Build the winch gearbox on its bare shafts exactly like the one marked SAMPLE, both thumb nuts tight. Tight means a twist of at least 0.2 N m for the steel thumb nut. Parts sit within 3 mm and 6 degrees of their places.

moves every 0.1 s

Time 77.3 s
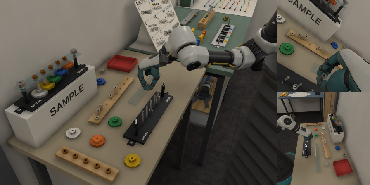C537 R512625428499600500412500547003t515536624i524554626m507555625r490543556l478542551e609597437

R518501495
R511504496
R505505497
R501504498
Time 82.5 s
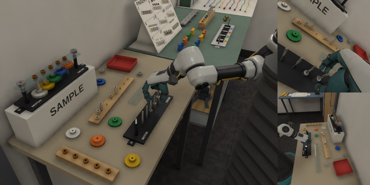C537 R517639426497600502412496547032t516523624i523570625m506570625r490540564l479539558e619599429

Rr500500502l500500502
hold
hold
R500495499
R500490499
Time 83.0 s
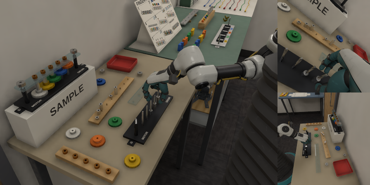C537 R517638426497600502412496547031t515524624i523570625m506570625r490540566l479539559e619599429

R500482500
R499475500
R494470501
R488470503
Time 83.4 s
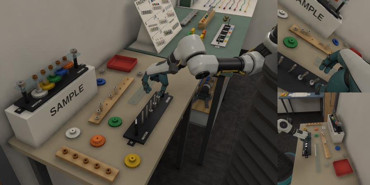C537 R516628427497600502412496547031t515524624i523570625m506570625r490540566l479539559e617598432

R475479509500500499500
R463491515
R456499517499501499500
R453502517
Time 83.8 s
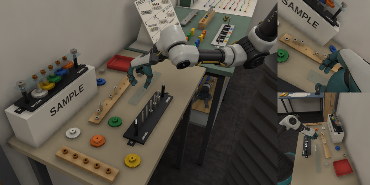C537 R500625433498600500412498548031t515524624i523570625m506570625r490540566l479539559e602596439

R452503517500500499500
R452503518500500499500
R455503516
R457505515500500500500
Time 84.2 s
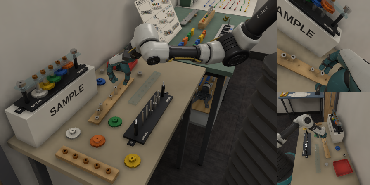C537 R481627441500600500412500548031t515524624i523570625m506570625r490540566l479539559e584593438

R466513512500500500500
R477521508
R489525503
R497524500
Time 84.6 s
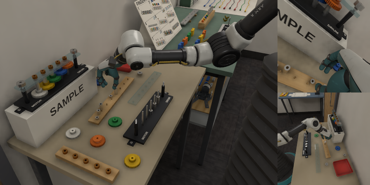C537 R472636444501600499412501548031t515524624i523570625m506570625r490540566l479539559e574590433

R502519499
R502512500
R502505499
hold
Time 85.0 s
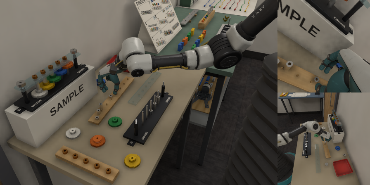C537 R472641444500600500412500548031t515524624i523570625m506570625r490540566l479539559e575591431

hold
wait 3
R502498500
hold
hold
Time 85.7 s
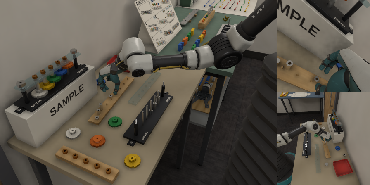C537 R473641444500600500412500548031t515524624i523570625m506570625r490540566l479539559e575591431

hold
Rt500501500i500499500
R501499499t501506499i500496499m500497499r500500499l500500499
R501500499t500501500i500499500m500499500r499500500l501500500
R501502498500500501500t501507499i500496499m500497499r500500499l500500499
R501502498500500502500t500499500i500501500m500501500r500500501l500500501
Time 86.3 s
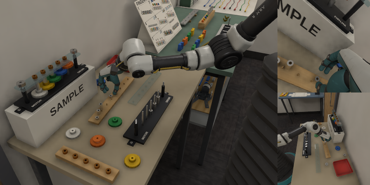C537 R473642444499600500412499548024t516528623i523567625m506568624r490540565l479539559e575591431

R501503499500500503500t500506499i500497500m500497500r500500499l500500499
R502503499500500503500t500499501i500500501m500501501r500500501l500500501
R502504499500500503500t500506499i500497500m500497500r500500498l500501499
R502504499500500503500t500496501i500501500m500501501r500500501l500500501
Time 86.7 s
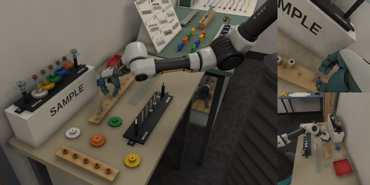C537 R473644444495600500412496548020t516531623i523566625m506567625r490540565l478539559e577592431

R501504499500500503500m500499501
R501504499i500501500
R501503499
R501503499
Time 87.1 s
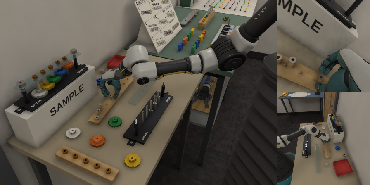C537 R473646444493600499412494548025t515527624i523567625m506567626r490540566l478539560e578593430

R500502500
R501498499
hold
hold
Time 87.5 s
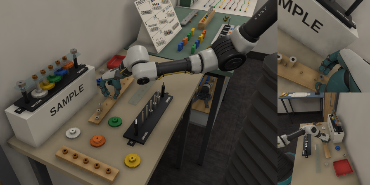C537 R473646444493600499412494548025t515526624i523567625m506567626r490540566l478539560e578593430

hold
Rt500501500
hold
R500498500
R500499501
hold
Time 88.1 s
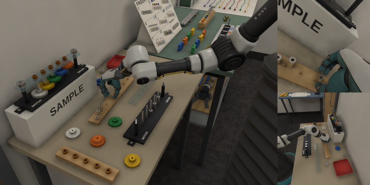C537 R473646444493600499412494548024t515527624i523567625m506567626r490540566l478539560e578593431

R500499500
Rt499500500
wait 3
R501500500
hold
hold
R501501499
hold
hold
R501501500
hold
Rt499500501
hold
Rt499505500i500496500m500494499
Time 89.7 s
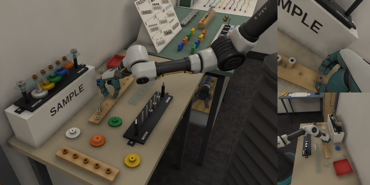C537 R472646444493600499412494548024t515527625i523567625m506566626r490540566l478539560e578593431

Rt500506499
R501501500t500507499i500496500
Ri500496500m500496500
Rt500504500i500496500m500496500
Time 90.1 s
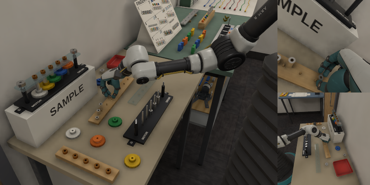C537 R473646444493600499412494548013t515532624i524561625m506560625r490540566l478539560e578593431

R501500499t500504500i500495500
Rt500504500i500495500m500496500
Rt500505500i500495500m500496500
Rt500501500m500496500
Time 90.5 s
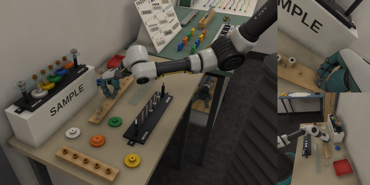C537 R473646444493600499412494548007t515534625i524557626m506555625r490540566l478539560e578593431

Rt500502499i500499499m501500500
Rt500506498i499497499m500499499r500500499l501500499
Rt501511496i499496498m500498498r500500497l501500497
Rt501511497m499497498
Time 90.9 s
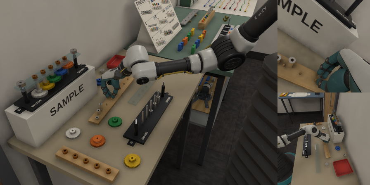C537 R473646444493600499412494548005t515535624i524556625m506555625r490540564l479539558e578593431

Rr500500497
Rt501508498r500500497l501500497
Ri499495499m500497499
Rr500500497
R500498499r500500497l500500498
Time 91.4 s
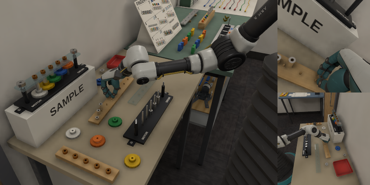C537 R473646444493600499412494548005t515536624i524556626m506555625r490540561l480539555e578593431

R500497499
R501495499
R501493500i499495498r500501498l500501498
R501491500
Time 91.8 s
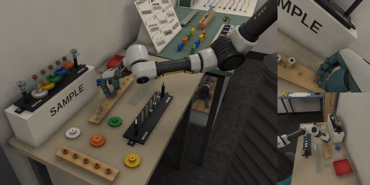C537 R473645444493600500412494548003t515537624i524555625m506555625r490540558l479539553e578593431

R501492499m500496498
Rt500505498m500498499r500501499l500501499
hold
Ri499496499m500501501r499501499
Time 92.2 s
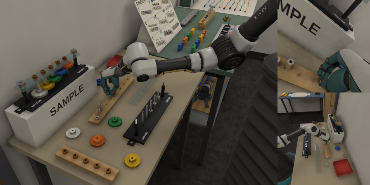C537 R473644444493600500412494548000t516540623i524555625m506552623r490541557l479541551e579593431

Ri499495498r499501499l500501500
Ri499496499m500499500r499502499
R501500499
R501501499
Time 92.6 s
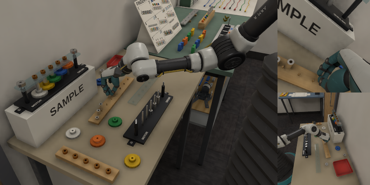C537 R473644444493600500412494548000t515541622i524555625m506552624r490543556l478542551e579593431

R500501499t500504499
R500501499
R500501500
R501501500
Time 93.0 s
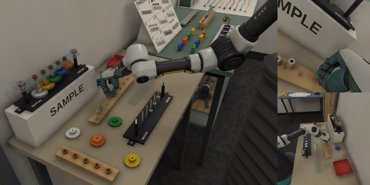C537 R472645444493600500412494548000t515541623i524555626m506552624r490543556l478542551e578593431

R501498499
R501498499
Ri499496498
hold
